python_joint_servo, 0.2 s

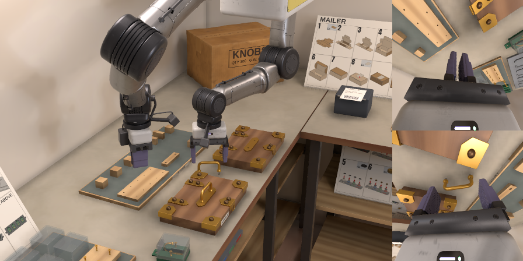R joints -3 -5 -73 85 -4 -89 133, 120 139 863, 0 0 -100, 86 50 0, 81. L joints -1 76 -59 123 -144 55 -76, 200 383 947, 0 0 -100, -71 71 0, 9. Torso joints 586. Base. Camera -539 1464 1648, 42 -80 -43, -89 -46 -1
right.servo_j([-0.052, -0.085, -1.280, 1.484, -0.075, -1.555, 2.327])
right.gripper.move(0.081)
left.servo_j([-0.009, 1.324, -1.038, 2.148, -2.507, 0.965, -1.323])
left.gripper.move(0.009)
torso.move(0.586)
base.move(0.000, 0.000, 0.000)

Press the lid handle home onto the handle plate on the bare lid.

right.servo_j([-0.049, -0.094, -1.276, 1.421, -0.075, -1.501, 2.319])
left.gripper.move(0.010)
base.move(0.000, 0.000, -0.001)
